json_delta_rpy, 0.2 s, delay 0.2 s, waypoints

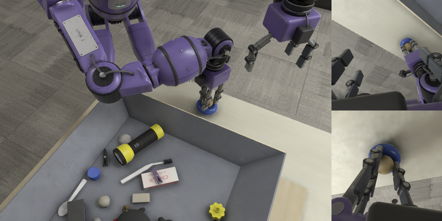R 471 223 35, 0 0 -100, -95 -31 0, 29. L 593 326 279, 0 0 -100, 0 -100 0, 128. Camera 1014 -107 756, -59 19 -79, 30 96 1

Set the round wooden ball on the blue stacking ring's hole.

{"right": {"position": {"x": 0.0, "y": -0.1, "z": 0.3}, "rotation": {"roll": -0.2, "pitch": 0.1, "yaw": 0.0}, "grip": 0.47}, "left": {"position": {"x": 0.0, "y": 0.1, "z": 0.0}}}
